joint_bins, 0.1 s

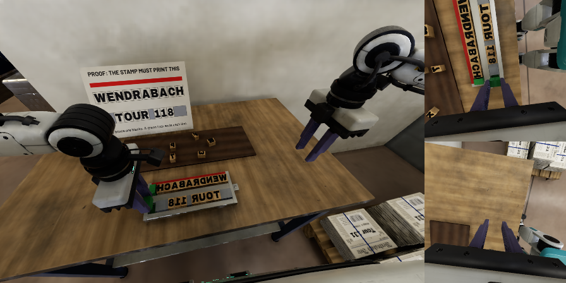R joints 106 70 -92 117 -80 99 -45, 385 -320 143, 0 0 -100, -100 -5 0, 37. L joints 101 45 -100 131 95 -84 -2, 325 153 71, 0 0 -100, -100 -6 0, 29. Torso joints 355. Base. Camera 150 -10 465, 69 -9 -72, -12 -99 0

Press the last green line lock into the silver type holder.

128 128 128 128 128 128 128 74 127 128 128 128 127 128 128 46 128 128 128 128
